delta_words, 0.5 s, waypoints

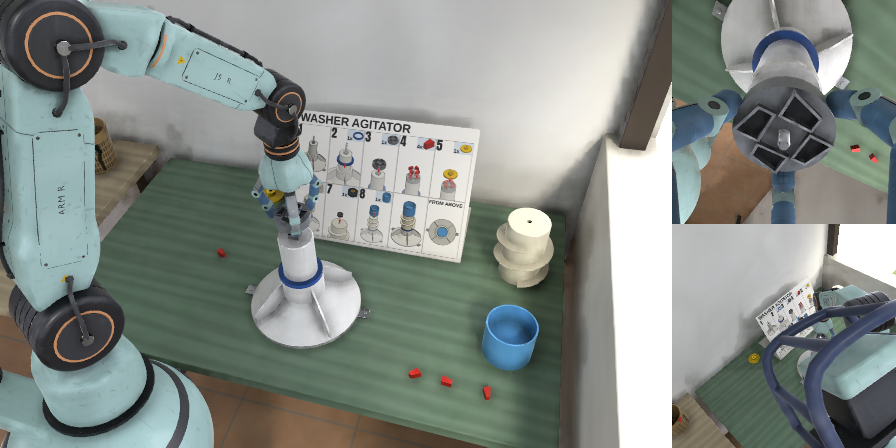R -132 714 774, -2 100 0, 95 2 -30, 63, tips 0 -40 147, 35 20 146, -34 19 146. Base. Camera 976, -5 69 72, 100 7 0

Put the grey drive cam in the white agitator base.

R down 13 close 15t500510498i488492497m511494497 B500500500
